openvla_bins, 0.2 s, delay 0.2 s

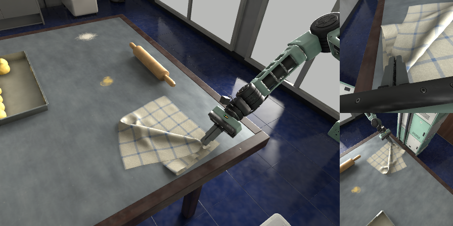R 122 96 826, -72 69 -9, -61 -57 55, 3. Camera 665, 5 -72 -69

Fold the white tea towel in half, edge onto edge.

129 128 128 127 127 129 99
